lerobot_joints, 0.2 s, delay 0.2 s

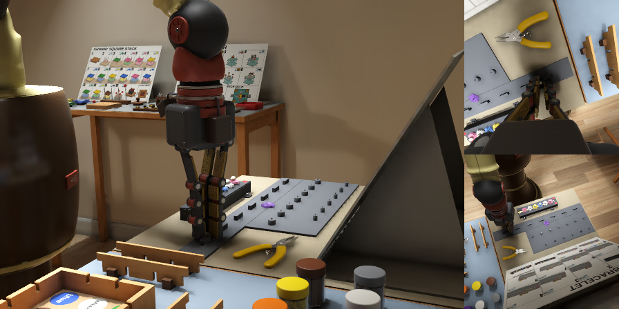R joints 32 28 38 82 0 32 8, 522 -311 23, 0 0 -100, -65 -76 0, 8. Torso joints 255. Camera 636 -1063 287, -9 97 -21, 100 9 -2
{"j1.pos": 32.4, "j2.pos": 28.2, "j3.pos": 38.4, "j4.pos": 82.0, "j5.pos": 0.1, "j6.pos": 31.5, "j7.pos": 8.1, "grip.pos": 6, "t1.pos": 255.0}

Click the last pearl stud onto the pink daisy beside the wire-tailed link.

{"j1.pos": 31.1, "j2.pos": 23.2, "j3.pos": 38.4, "j4.pos": 85.7, "j5.pos": 0.1, "j6.pos": 32.6, "j7.pos": 8.0, "grip.pos": 0, "t1.pos": 255.0}
